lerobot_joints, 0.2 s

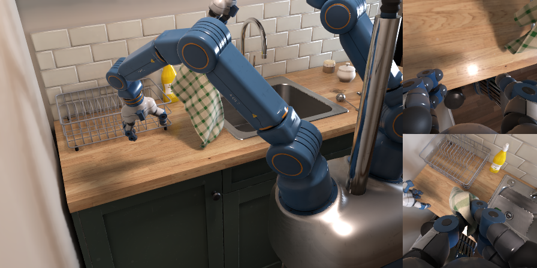R joints -59 43 -34 48 7 71 92, 519 164 1338, 47 32 -83, 50 -86 -5, 0, tips 0 -7 117, 17 8 120, -17 8 120. L joints 35 18 -1 89 6 60 43, 438 442 1066, 22 -28 -93, -15 -96 25, 81, tips 0 52 116, 15 -51 117, -15 -51 117. Torso joints 193. Camera -603 672 1604, 81 -33 -48, -39 -92 -5
{"right_j1.pos": -59.1, "right_j2.pos": 43.3, "right_j3.pos": -33.7, "right_j4.pos": 47.8, "right_j5.pos": 6.8, "right_j6.pos": 70.7, "right_j7.pos": 92.3, "right_grip.pos": 0, "right_thumb_x.pos": 0.0, "right_thumb_y.pos": -6.9, "right_thumb_z.pos": 116.9, "right_index_x.pos": 17.2, "right_index_y.pos": 8.0, "right_index_z.pos": 119.5, "right_middle_x.pos": -16.5, "right_middle_y.pos": 7.8, "right_middle_z.pos": 119.6, "left_j1.pos": 35.3, "left_j2.pos": 18.3, "left_j3.pos": -0.7, "left_j4.pos": 89.1, "left_j5.pos": 5.7, "left_j6.pos": 60.2, "left_j7.pos": 42.6, "left_grip.pos": 70, "left_thumb_x.pos": 0.0, "left_thumb_y.pos": 52.3, "left_thumb_z.pos": 115.9, "left_index_x.pos": 15.3, "left_index_y.pos": -50.8, "left_index_z.pos": 117.5, "left_middle_x.pos": -15.2, "left_middle_y.pos": -50.9, "left_middle_z.pos": 117.3, "t1.pos": 193.0}

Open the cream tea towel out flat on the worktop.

{"right_j1.pos": -59.5, "right_j2.pos": 40.6, "right_j3.pos": -35.4, "right_j4.pos": 47.5, "right_j5.pos": 6.4, "right_j6.pos": 68.2, "right_j7.pos": 95.9, "right_grip.pos": 0, "right_thumb_x.pos": 0.0, "right_thumb_y.pos": 10.7, "right_thumb_z.pos": 103.9, "right_index_x.pos": 15.2, "right_index_y.pos": -5.1, "right_index_z.pos": 112.4, "right_middle_x.pos": -15.2, "right_middle_y.pos": -5.2, "right_middle_z.pos": 112.2, "left_j1.pos": 35.4, "left_j2.pos": 18.4, "left_j3.pos": -0.6, "left_j4.pos": 89.1, "left_j5.pos": 6.0, "left_j6.pos": 60.5, "left_j7.pos": 42.5, "left_grip.pos": 70, "left_thumb_x.pos": 0.0, "left_thumb_y.pos": 52.5, "left_thumb_z.pos": 116.5, "left_index_x.pos": 15.1, "left_index_y.pos": -50.6, "left_index_z.pos": 117.9, "left_middle_x.pos": -14.8, "left_middle_y.pos": -50.7, "left_middle_z.pos": 118.0, "t1.pos": 193.0}
